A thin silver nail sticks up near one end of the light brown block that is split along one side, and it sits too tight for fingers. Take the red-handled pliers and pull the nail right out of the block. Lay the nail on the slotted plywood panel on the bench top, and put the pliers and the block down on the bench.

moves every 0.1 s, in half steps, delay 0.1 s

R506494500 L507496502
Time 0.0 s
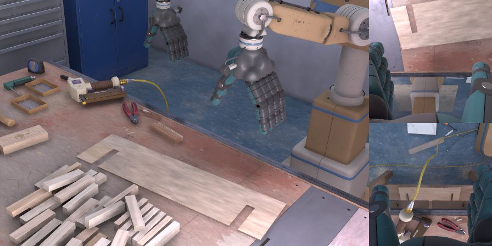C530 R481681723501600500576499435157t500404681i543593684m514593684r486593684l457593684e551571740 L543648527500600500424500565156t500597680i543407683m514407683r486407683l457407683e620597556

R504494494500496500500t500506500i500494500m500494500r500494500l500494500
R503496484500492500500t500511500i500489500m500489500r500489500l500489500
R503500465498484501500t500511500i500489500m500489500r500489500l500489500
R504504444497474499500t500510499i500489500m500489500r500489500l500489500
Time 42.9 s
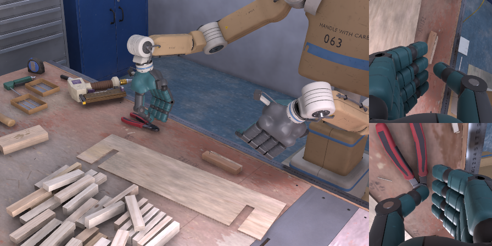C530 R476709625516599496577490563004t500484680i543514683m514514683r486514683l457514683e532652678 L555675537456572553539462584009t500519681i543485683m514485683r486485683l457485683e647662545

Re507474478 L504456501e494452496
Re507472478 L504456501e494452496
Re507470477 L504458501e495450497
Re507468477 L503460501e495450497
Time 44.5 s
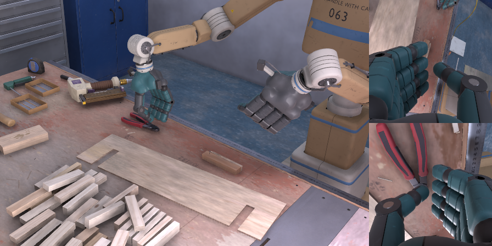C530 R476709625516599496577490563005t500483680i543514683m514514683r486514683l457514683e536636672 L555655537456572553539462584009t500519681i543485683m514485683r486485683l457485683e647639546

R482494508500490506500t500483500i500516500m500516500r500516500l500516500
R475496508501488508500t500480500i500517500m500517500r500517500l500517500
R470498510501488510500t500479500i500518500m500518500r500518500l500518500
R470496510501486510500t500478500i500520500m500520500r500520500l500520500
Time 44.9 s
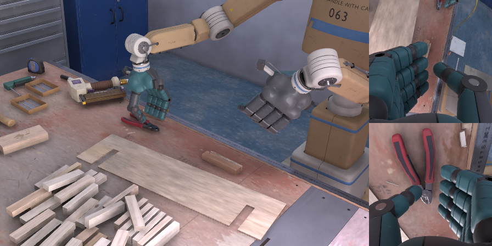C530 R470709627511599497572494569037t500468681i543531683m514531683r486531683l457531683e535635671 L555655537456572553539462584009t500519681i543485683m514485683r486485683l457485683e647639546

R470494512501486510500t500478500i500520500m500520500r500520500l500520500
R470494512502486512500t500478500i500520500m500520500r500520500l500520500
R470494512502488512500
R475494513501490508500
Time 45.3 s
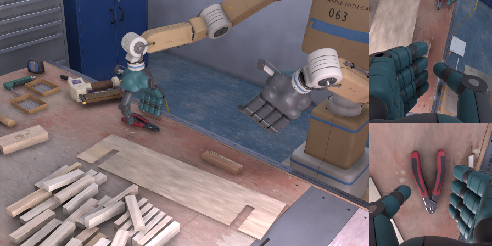C530 R462710629504600499564498576082t500446681i543554684m514554684r486554684l457554684e533632669 L555655537456572553539462584009t500519681i543485683m514485683r486485683l457485683e647639546

R482494508500492506500
R489494506500494506500
R497494503
hold
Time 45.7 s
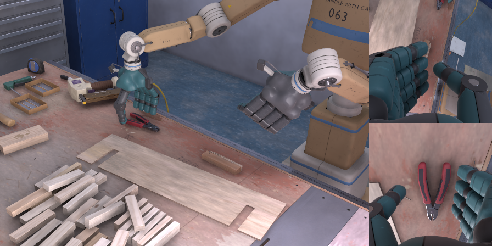C530 R458710631500600500560500580094t500439681i543559684m514559684r486559684l457559684e532631668 L555655537456572553539462584009t500519681i543485683m514485683r486485683l457485683e647639546

hold
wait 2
R507508502500498500500
R510522503
R509522501
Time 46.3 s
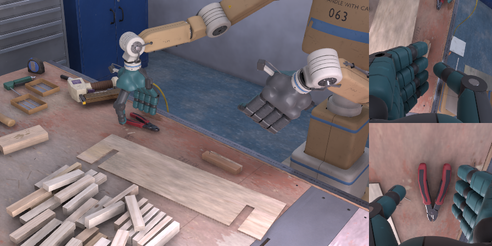C530 R458711631500600500559500580095t500438681i543559684m514559684r486559684l457559684e532631667 L555655537456572553540462584009t500519681i543485683m514485683r486485683l457485683e647639546

R507514502
R507504502
R507498502
hold
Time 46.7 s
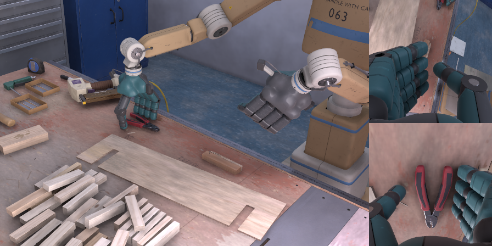C530 R458715631500600500559500581095t500438681i543559684m514559684r486559684l457559684e533631666 L555655537456572553539462584009t500519681i543485683m514485683r486485683l457485683e647639546

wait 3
Rt500505500i500495500m500495500r500495500l500495500
Rt500510500i500489500m500489500r500489500l500489500
Rt500511500i500488500m500488500r500488500l500488500
Rt500511500i500488500m500488500r500488500l500488500
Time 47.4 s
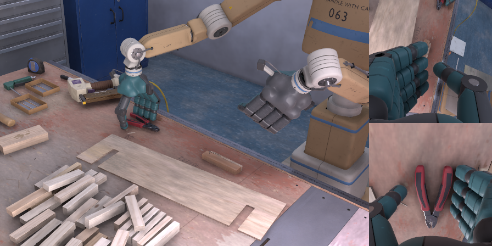C530 R458716631500600500559500580084t500442681i543553684m514553684r486553684l457553684e533632666 L555655537456572553540462584009t500519681i543485683m514485683r486485683l457485683e647639546

Rt500512500i500488500m500500499r500488500l500488500
Rt500512500i500488500m500503500r500488500l500488500
R504494501t500512500i500488500r500488500l500488500
Rt500512500i500488500r500488500l500488500
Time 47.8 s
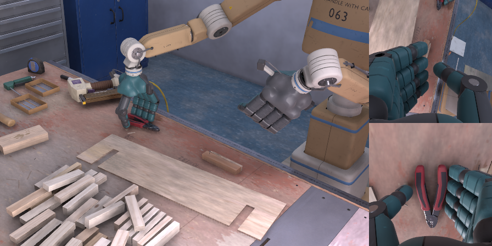C530 R458715631500600500559500581063t500454681i543542684m514542684r486542684l457542684e533632666 L555655537456572553540462584009t500519681i543485683m514485683r486485683l457485683e647639546

R506494500t500504499i500498500m500498500r500498500l500498500
Rt500510497i500496499m500496499r500496499l500496499
Rt500516495i500493498m500493498r500493498l500493498
Rt500518495i500492498m500492498r500492498l500492498
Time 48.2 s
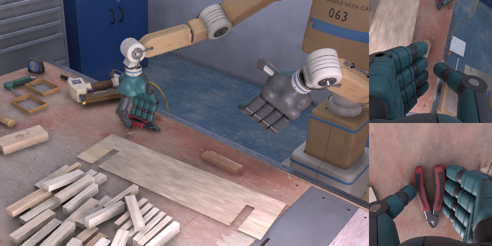C530 R458715631500600500559500580052t500460680i543538684m514538684r486538684l457538684e533631666 L555655537456572553539462584009t500519681i543485683m514485683r486485683l457485683e647639546

Rt500520495i500490498m500489498r500489498l500490498
Rl500490498
R505492503
hold
hold
R504492501
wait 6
R507490502
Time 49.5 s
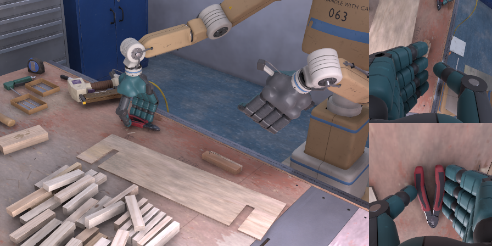C530 R458715631500600500559500580050t500461680i543537683m514537683r486537683l457537683e533631666 L555655537456572553540462584009t500519681i543485683m514485683r486485683l457485683e647639546

hold
hold
hold
R505488503
R504484501
